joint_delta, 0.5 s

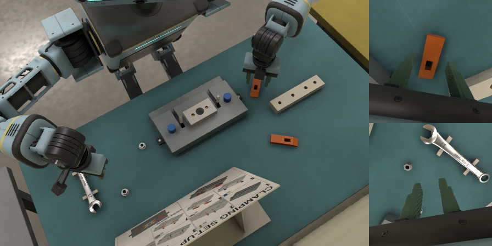R joints 138 67 -85 109 102 -106 86, 460 -368 131, 0 0 -100, -67 -74 0, 28. L joints 148 56 -112 127 -79 81 23, 414 241 35, 0 0 -100, 71 71 0, 52. Torso joints 330. Base. Camera 850 -239 1002, -40 17 -90, 51 86 -6

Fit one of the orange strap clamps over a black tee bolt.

L485496475505472473507500
